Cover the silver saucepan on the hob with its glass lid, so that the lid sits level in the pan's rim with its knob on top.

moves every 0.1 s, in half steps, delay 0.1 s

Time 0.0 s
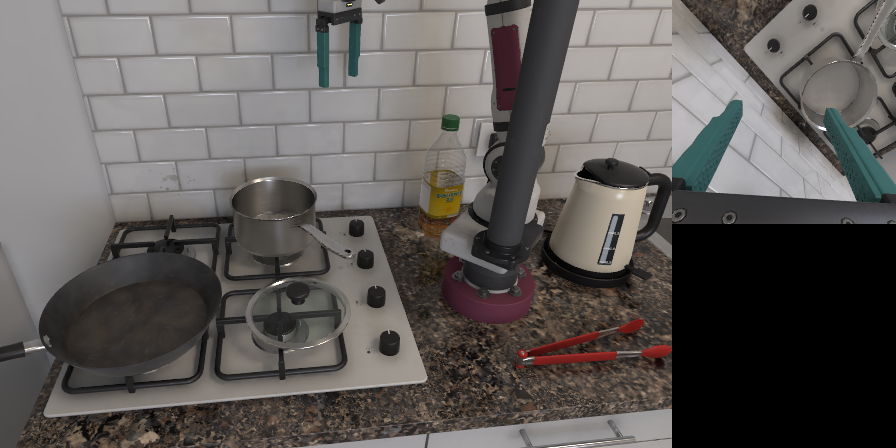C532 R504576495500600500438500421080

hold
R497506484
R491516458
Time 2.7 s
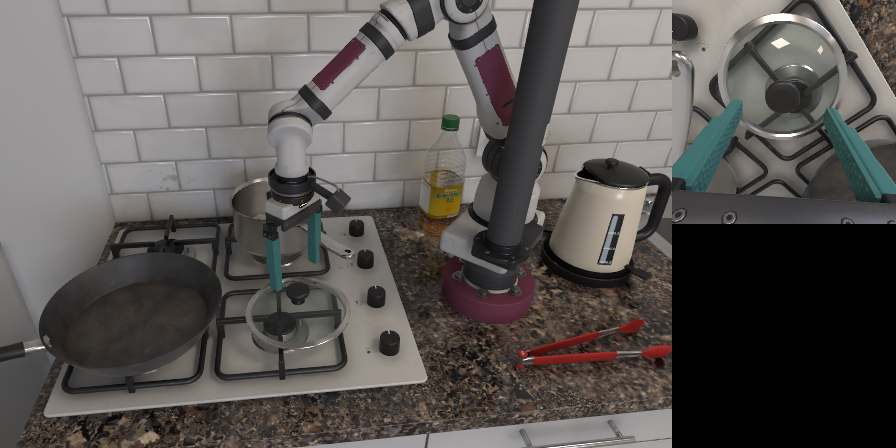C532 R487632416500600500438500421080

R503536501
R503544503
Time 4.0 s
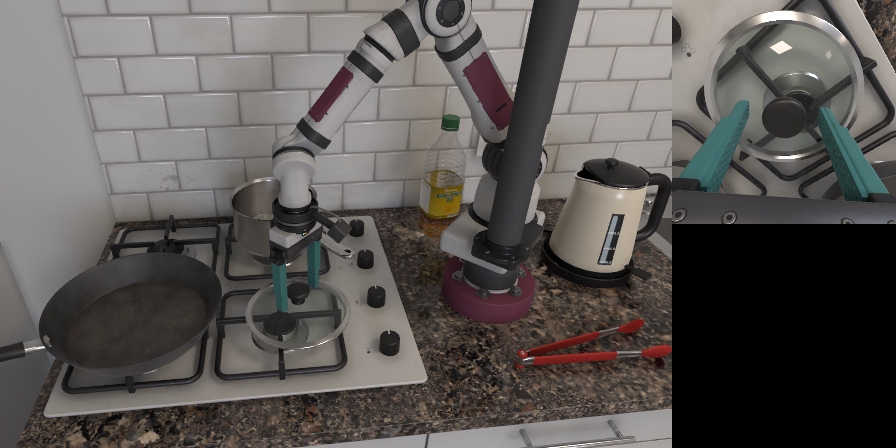C532 R488644416500600500438500421060

R500500500500500500460
R500500500500500500460
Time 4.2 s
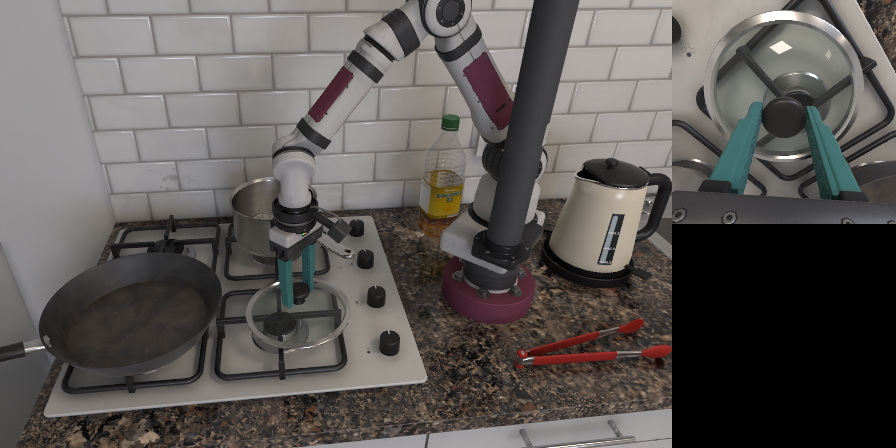C532 R488644416500600500438500421040

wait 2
R498490494
R494476485
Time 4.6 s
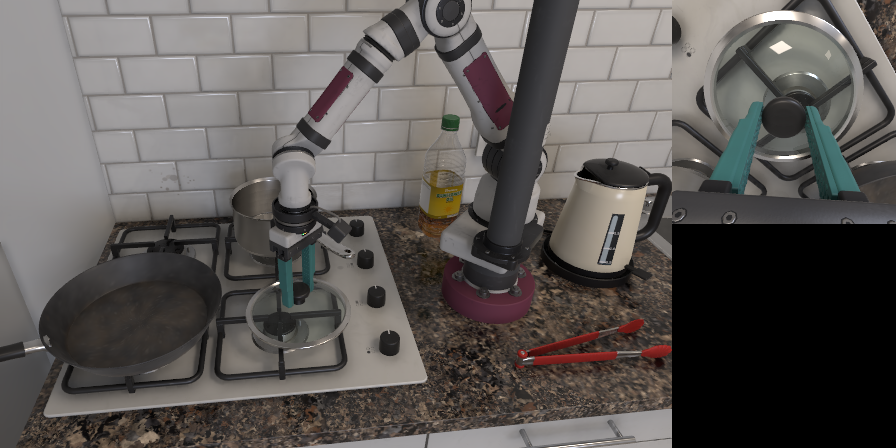C532 R488644416500600500438500421040

R486460473
R476446460
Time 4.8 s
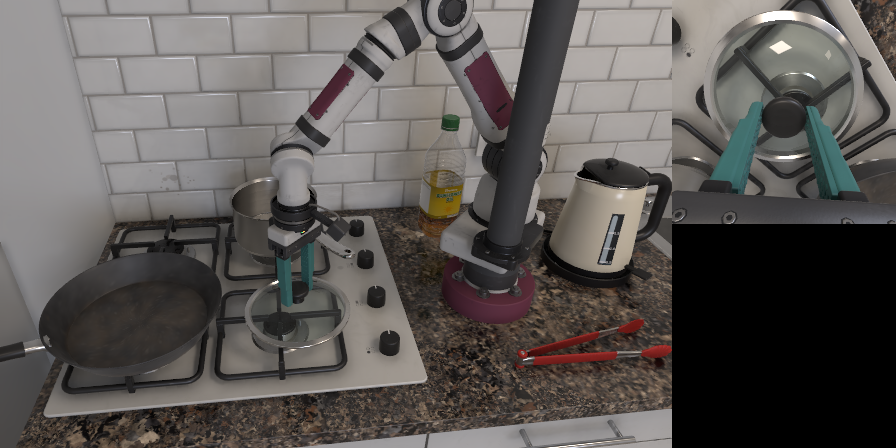C532 R487642414500600500438500421040

R471430467
R468416492
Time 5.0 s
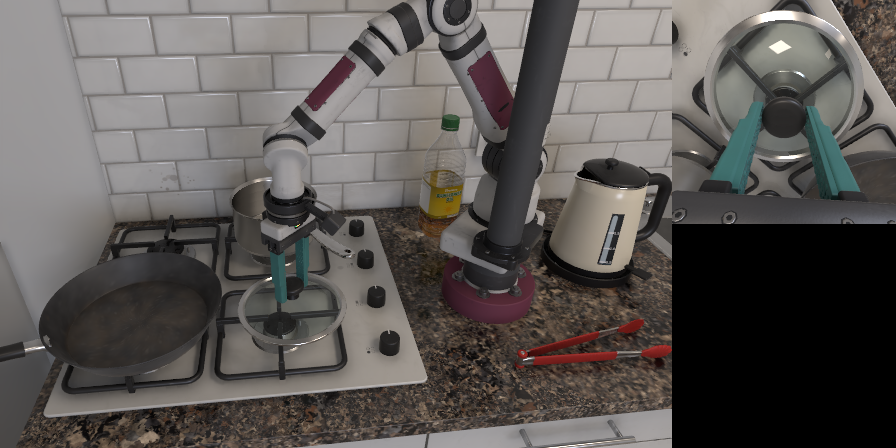C532 R485636410500600500438500421040

R472414525
R474424557
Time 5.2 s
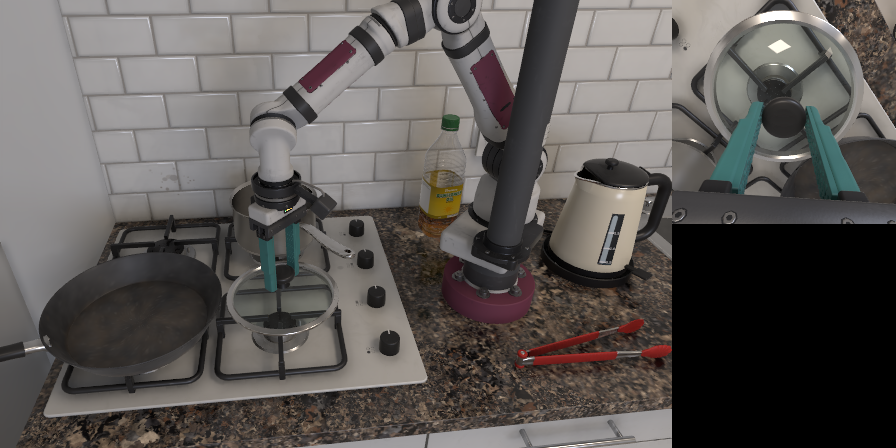C532 R481627409500600500438500421040

R479440579
R483452592
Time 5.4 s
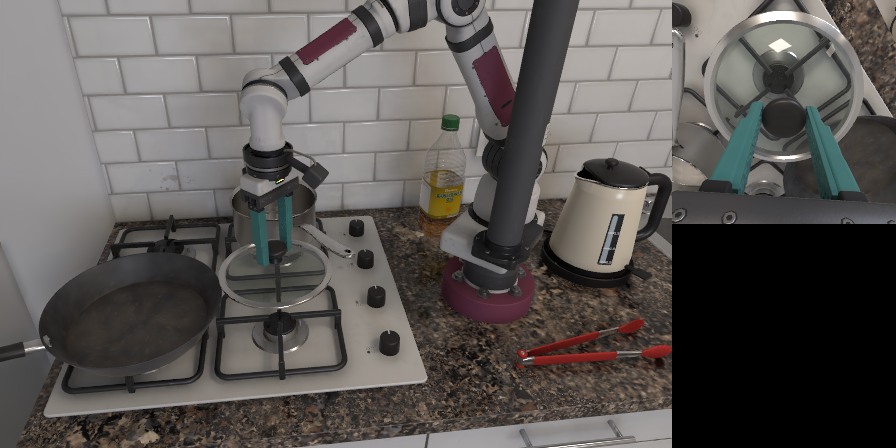C532 R479618415500600499438499421040

R484464600
R484476605
